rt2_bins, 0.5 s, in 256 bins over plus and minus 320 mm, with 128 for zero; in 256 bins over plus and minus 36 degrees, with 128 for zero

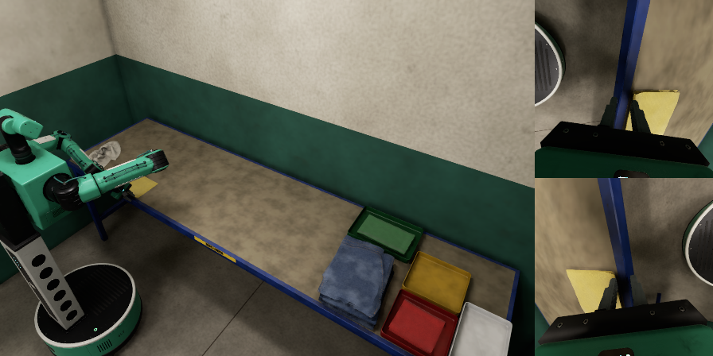R 441 -72 26, 44 -1 -90, -90 -1 -44, 24. L 442 65 27, 44 0 -90, 90 0 44, 25. Base. Camera -439 -1634 1470, 64 44 -63, 56 -83 0

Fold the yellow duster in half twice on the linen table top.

0 128 125 140 128 158 128 190 127 131 140 128 158 128 190 128 128 128
